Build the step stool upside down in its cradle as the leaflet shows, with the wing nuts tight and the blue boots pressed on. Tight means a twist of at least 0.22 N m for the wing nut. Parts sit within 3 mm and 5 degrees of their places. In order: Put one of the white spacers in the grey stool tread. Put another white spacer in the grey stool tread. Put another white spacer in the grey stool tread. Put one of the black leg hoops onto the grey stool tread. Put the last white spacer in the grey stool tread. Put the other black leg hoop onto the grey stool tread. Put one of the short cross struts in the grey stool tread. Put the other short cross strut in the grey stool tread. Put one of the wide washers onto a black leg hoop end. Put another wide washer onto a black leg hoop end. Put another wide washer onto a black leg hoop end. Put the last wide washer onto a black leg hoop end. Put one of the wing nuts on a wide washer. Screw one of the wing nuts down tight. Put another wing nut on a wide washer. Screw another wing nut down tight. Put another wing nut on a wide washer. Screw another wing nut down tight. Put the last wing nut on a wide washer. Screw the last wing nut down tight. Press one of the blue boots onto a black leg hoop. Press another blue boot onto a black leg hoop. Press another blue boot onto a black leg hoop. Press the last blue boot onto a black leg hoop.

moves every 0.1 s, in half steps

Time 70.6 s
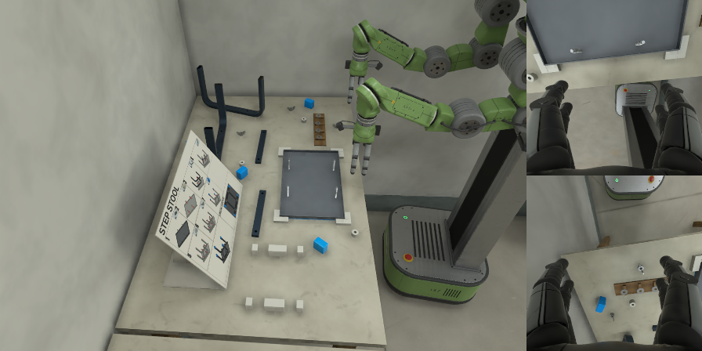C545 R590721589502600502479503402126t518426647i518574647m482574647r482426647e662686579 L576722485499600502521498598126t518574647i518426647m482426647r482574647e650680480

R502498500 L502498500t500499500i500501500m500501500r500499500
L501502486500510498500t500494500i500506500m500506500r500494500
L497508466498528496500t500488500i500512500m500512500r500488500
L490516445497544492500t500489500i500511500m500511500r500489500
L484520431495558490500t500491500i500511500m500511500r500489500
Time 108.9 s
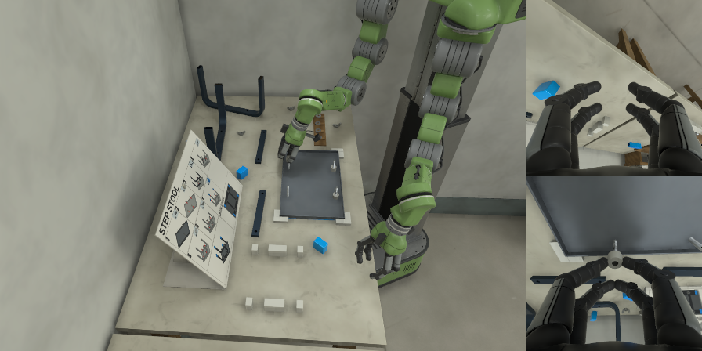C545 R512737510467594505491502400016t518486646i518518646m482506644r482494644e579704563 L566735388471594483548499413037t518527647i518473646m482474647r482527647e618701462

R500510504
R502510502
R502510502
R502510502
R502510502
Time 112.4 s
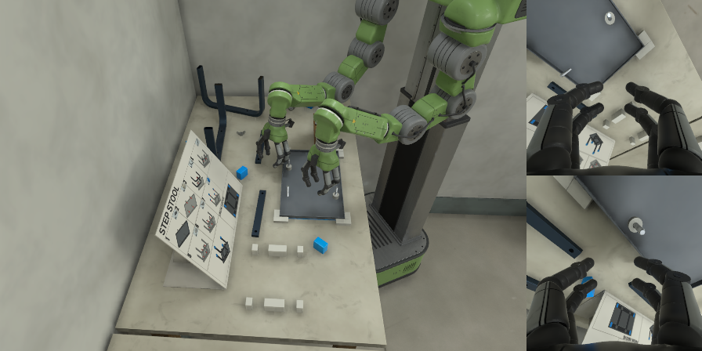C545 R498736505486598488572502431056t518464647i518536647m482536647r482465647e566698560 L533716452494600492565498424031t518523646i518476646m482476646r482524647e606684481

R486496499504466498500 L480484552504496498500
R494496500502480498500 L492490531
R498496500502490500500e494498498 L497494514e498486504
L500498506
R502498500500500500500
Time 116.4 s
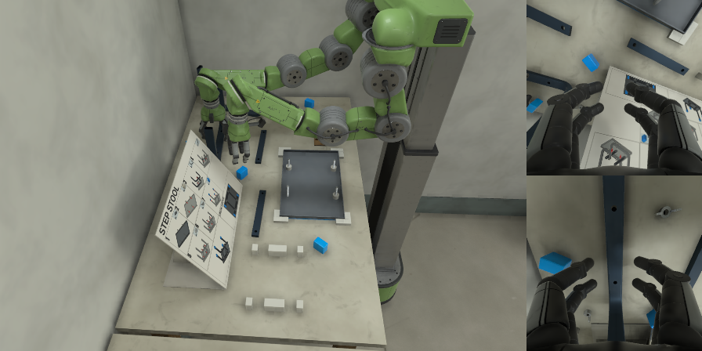C545 R444739543498600501600502496056t518464647i518536647m482536647r482465647e522678559 L471714485493600496527498404031t518523646i518476646m482476646r482524647e548680477

R504528522
R506538526
R504538524498502502500
R503536516
R504532506
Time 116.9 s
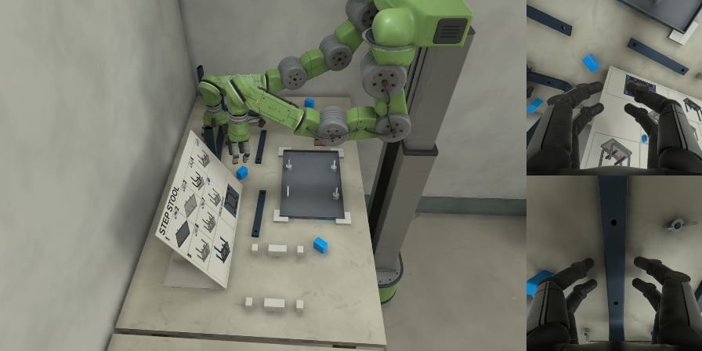C545 R445749549497600501600503496056t518464647i518536647m482536647r482465647e523682561 L471714485493600496527498404031t518523646i518476646m482476646r482524647e548680477

R504520500
R504510498
R504502500
hold
hold
hold
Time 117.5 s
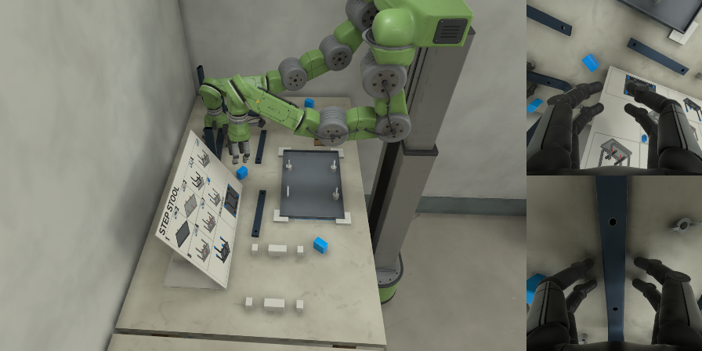C545 R445752549497600501600503495056t518464647i518536647m482536647r482465647e523683561 L471714485493600496527498404031t518523646i518476646m482476646r482524647e548680477

Rt500506500i500494500m500494500r500506500
Rt500512500i500489500m500489500r500511500
Rt500513500i500488500m500488500r500512500
Rt500513500i500487500m500488500r500512500
Rt500513500i500487500m500488500r500512500
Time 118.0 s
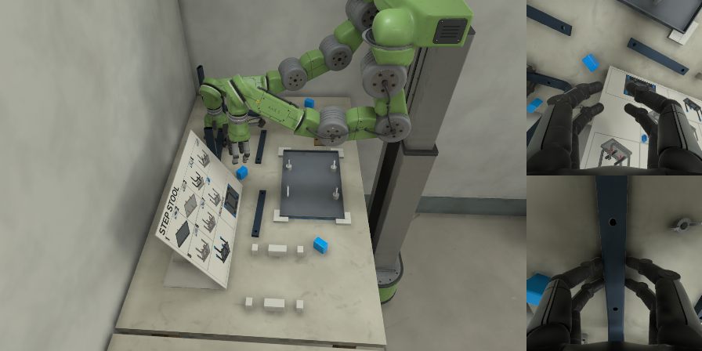C545 R445752549497600501600503496030t518478647i518524647m482524647r482477647e523683561 L471714485493600496527498404031t518523646i518476646m482476646r482524647e548680477

Rt500502500
Rt500511495i500484494m500484494r500514494
Rt500522489i500470485m500470485r500528486
Rt500530484i500461477m500461477r500539477
R502498500m500463479
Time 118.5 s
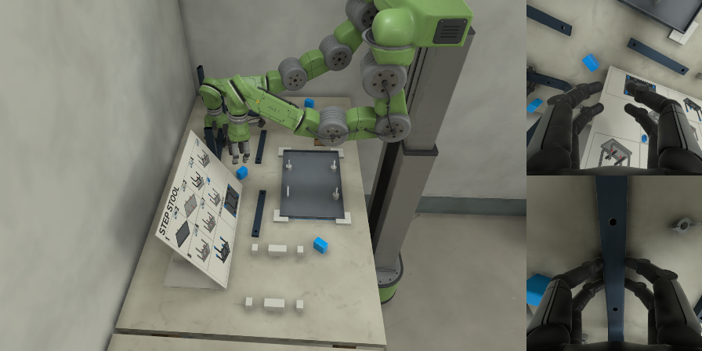C545 R445752548497600501600503496025t518480647i518521647m482521646r482479646e523683561 L471714485493600496527498404031t518523646i518476646m482476646r482524647e548680477

Rr500537479
R502496500500500500500t500528486
Rr500537480
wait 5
R502494500
hold
hold
R504478500
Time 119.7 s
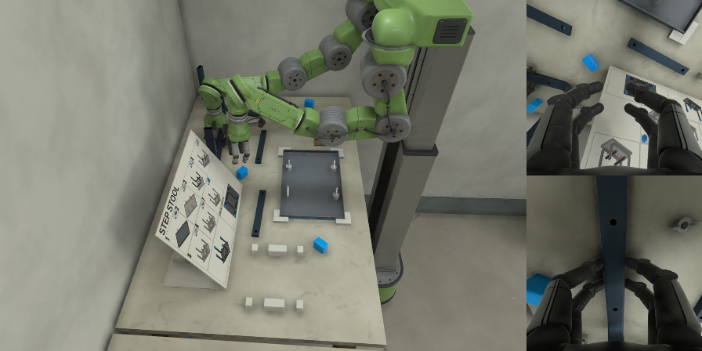C545 R445752548497600501600503496025t518480646i518521647m482521646r482480646e523683561 L471714485493600496527498404031t518523646i518476646m482476646r482524647e548680477

R504458500
R504442504500504500500
R503430514500508500500 L502500504500500502500
R503424540500522500500 L494506527497500512500
R503422564500538500500 L486514551494500523500
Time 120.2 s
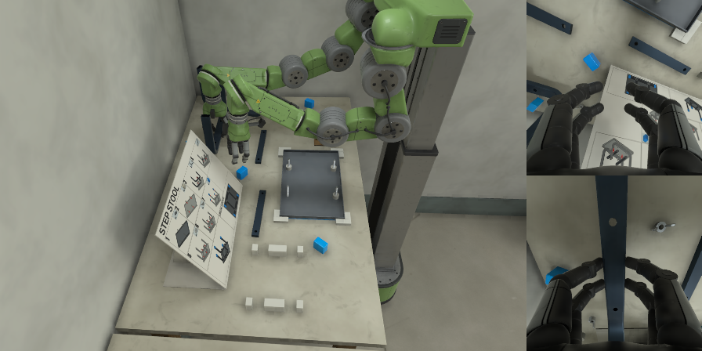C545 R445737552497600501599503488025t518480646i518521647m482521646r482480646e524680563 L470715487489599496527499404031t518523646i518476646m482476646r482524647e549682477

R504430578500546498500 L478526574491502535500
R502438576500546498500 L469534587489500541500
R499454564500540498500 L457538584489496541500
R498468546502530498500 L440538573491492537500
R498480526502516498500 L424538552492488529500
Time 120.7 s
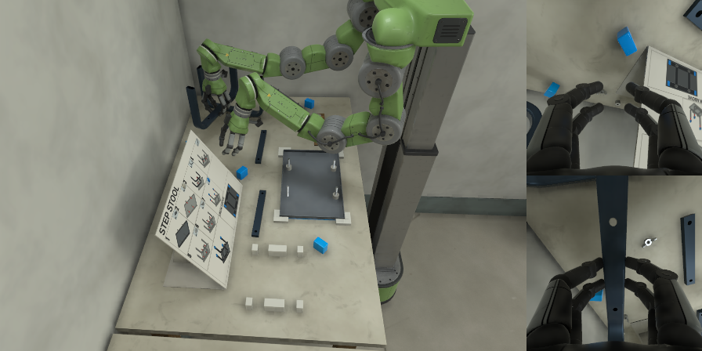C545 R445724569498600502588503453025t518480646i518521647m482521646r482480646e523676570 L458723507459590486530498405031t518523646i518476646m482476646r482524647e551694485

R499488512500506500500 L414536531494486523500
R500492504500502500500 L408536509494486521500
L409534489494486521500
L413530467495486518500
L418528448495486516500
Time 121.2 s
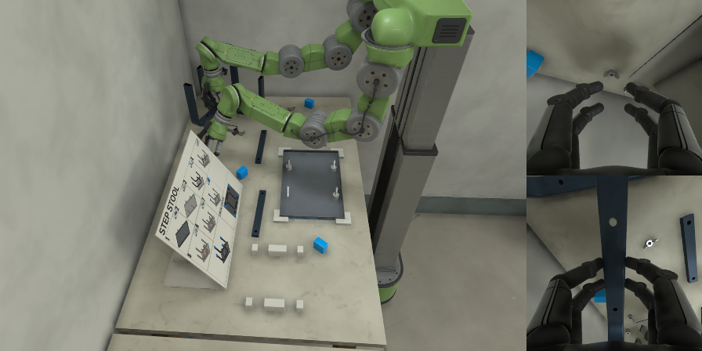C545 R445723571498600502587502451025t518480646i518521647m482521646r482480646e522675571 L433733508448581474543498410031t518523646i518476646m482476646r482524647e538694491

L423526438493486517500
L427526436493484517500
L430524433493484515500
L438520433493486515500
L453512442495490512500
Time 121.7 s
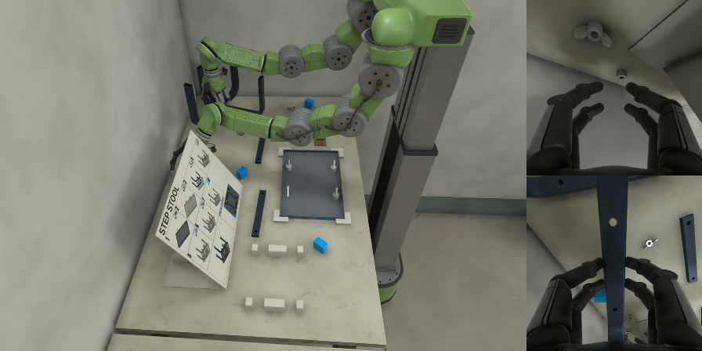C545 R445723571498600502587502451025t518480646i518521647m482521646r482480646e522675571 L412739491443572461555499416031t518523646i518476646m482476646r482524647e525690490

L470504454497494508500
L484500471
L495498484498498502500
hold
hold
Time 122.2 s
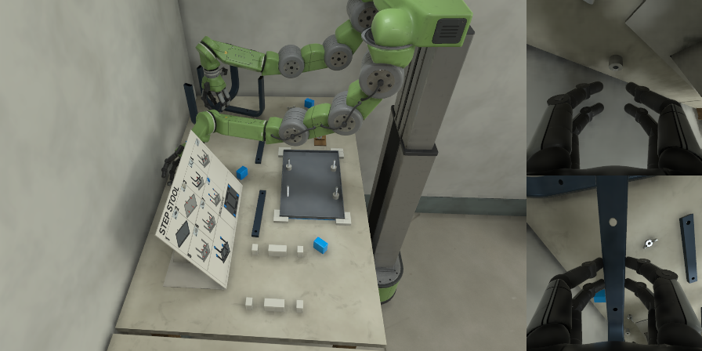C545 R445723571498600502587502451025t518480646i518521647m482521646r482480646e522675571 L407740485441569458558499418031t518523646i518476646m482476646r482524647e521688489

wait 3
R504496498
hold
hold
L502498498
hold
L504500498
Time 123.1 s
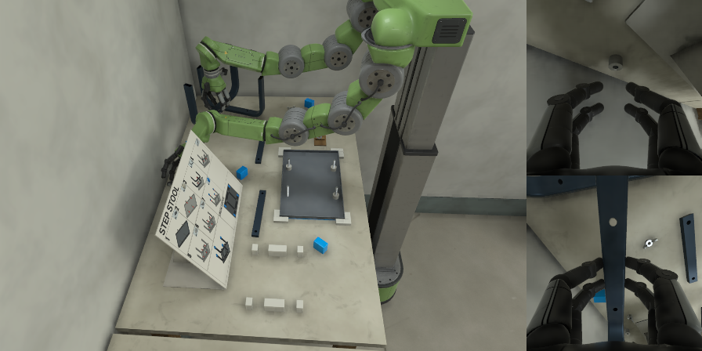C545 R445723571499600502587502451025t518480646i518521647m482521646r482480646e522675571 L407740484441569458558499418031t518523646i518476646m482476646r482524647e521688489

L504514498
L504530498
L504536498500500502500
L506532500
L506520500
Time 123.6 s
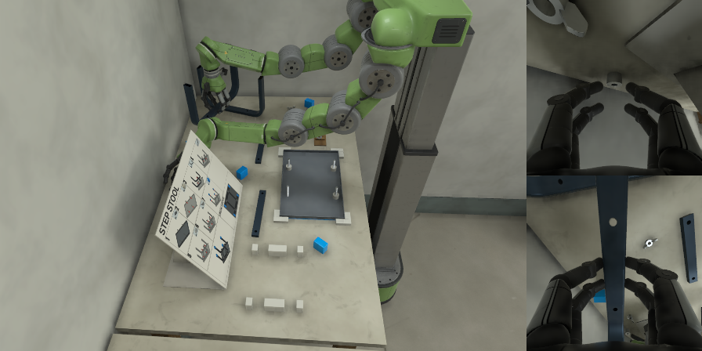C545 R445723571498600502587502451025t518480646i518521647m482521646r482480646e522675571 L408748484441569458558499418031t518523646i518476646m482476646r482524647e521689489

L504510500
hold
hold
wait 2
Lt500498500i500502500m500503500r500497500
Lt500492500i500508500m500508500r500492500
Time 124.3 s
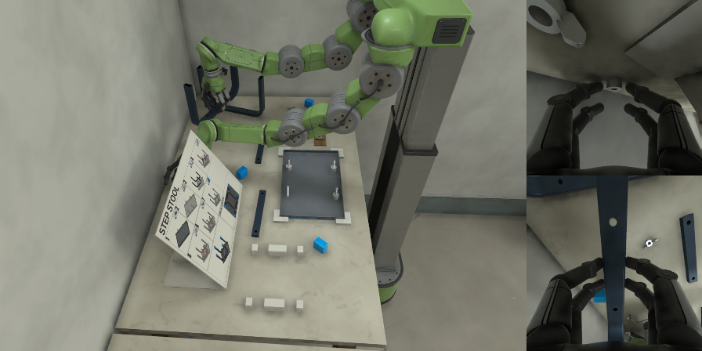C545 R445723571499600502587502451025t518480646i518521647m482521646r482480646e522675571 L408749484441569458558499418029t518522646i518477646m482478647r482523647e521689489

Lt500489500i500511500m500512500r500488500
Lt500499499i500502499m500503499r500497499
Lt500496498i500507497m500507497r500493497
L504498500t500491496i500514494m500511495r500489495
Lt500488496i500515495m500513495r500486495
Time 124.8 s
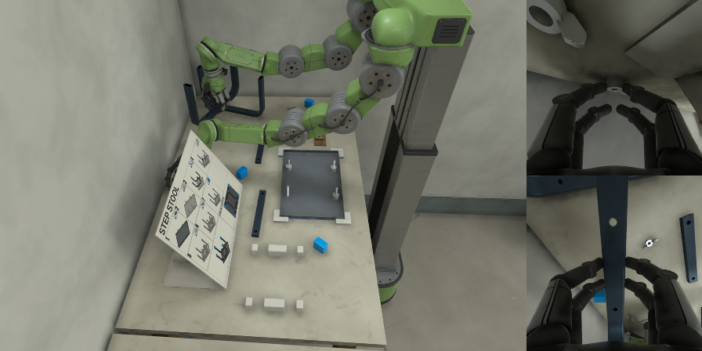C545 R445723571498600502587502451025t518480646i518521647m482521646r482480646e522675571 L408749484441569458558499418017t518517646i518483645m482489644r482511644e521689489

hold
Lt500489496i500515495m500506498
Li500516494
hold
Rt500527487i500461477m500462478
hold
L504494500
L504474506
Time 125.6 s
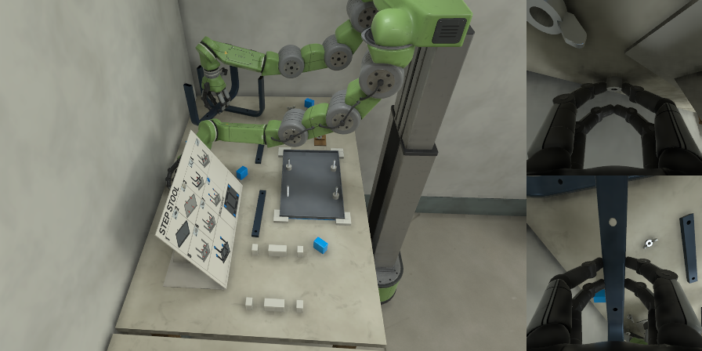C545 R445723571499600502587502451025t518480646i518521647m482521646r482479646e522675571 L408749484441569458558499418016t518516646i518483646m482494643r482506643e521689489

L507450515
L525438536500506500500
L544436555500514500500
L562440569500526500500
L568442577500534500500
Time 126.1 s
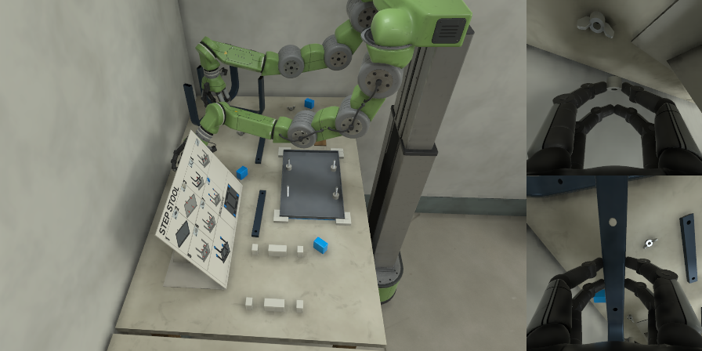C545 R445723571499600502587502451025t518480646i518521647m482521646r482479646e522675571 L415734496436569465549500413016t518516646i518483646m482494643r482506643e531693490

L572452579500542500500
L574458576500546500500
L576462574500546500500
L572462569500544500500
L559470556500538498500e539512491
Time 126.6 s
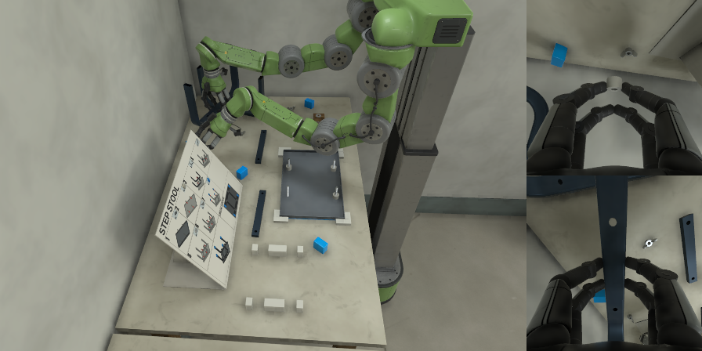C545 R445723571499600502587502451025t518480646i518521647m482521646r482479646e522675571 L435722517427568492511500401016t518516646i518483646m482494643r482506643e549699487

L543478541500528498500e524510494
L526490524500516500500
L511496511500508500500
hold
hold
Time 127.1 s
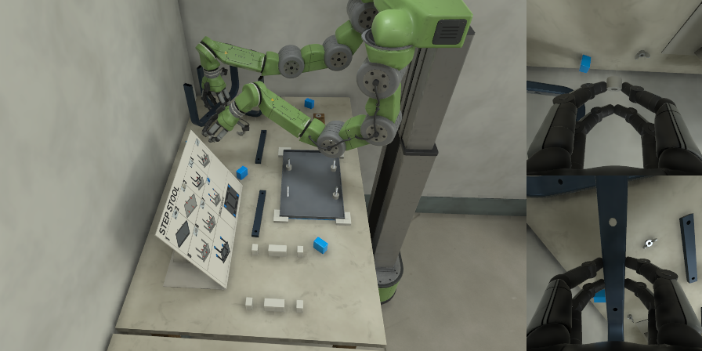C545 R445723571499600502587502451025t518480646i518521647m482521646r482479646e522675571 L441720524427569502497499400016t518516646i518483646m482494643r482506643e553700486

hold
hold
B498502501
B490506504
B480512508
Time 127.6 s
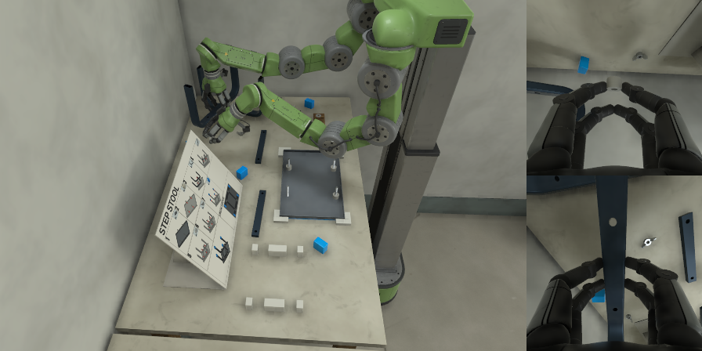C545 R445724570499600502587502451025t518480646i518521647m482521646r482479646e523676570 L442720522428569501497499400016t518516646i518483646m482494643r482506643e555700484

B469518512
B459524516
B451528520
B446531522
B444533524
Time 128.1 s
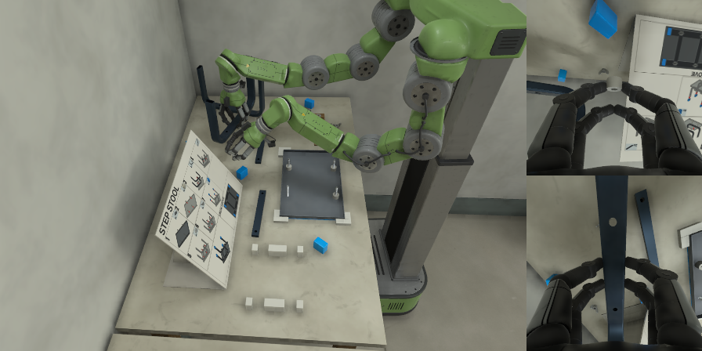C545 R467723542498600502591502458025t518480646i518521647m482521646r482479646e542676550 L467719494427569497504500400016t518516646i518483646m482494643r482506643e579700467

B443533524
L498500502 B445531523
B450528520
B456525518
B464521515
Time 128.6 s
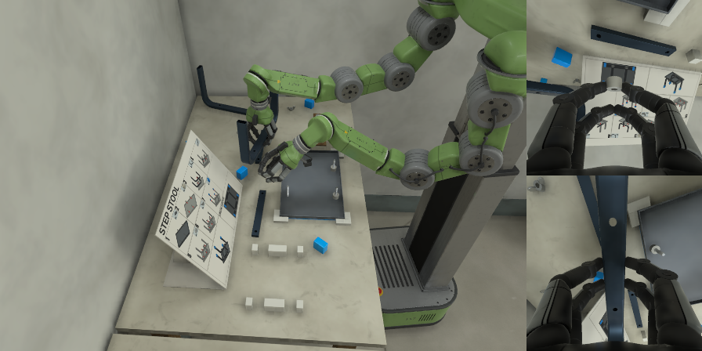C545 R492723514498600502593503465025t518480646i518521647m482521646r482479646e565675528 L495719467428569491512500401016t518516646i518483646m482494643r482506643e609700448

B474516511
B485509506
hold
hold
hold
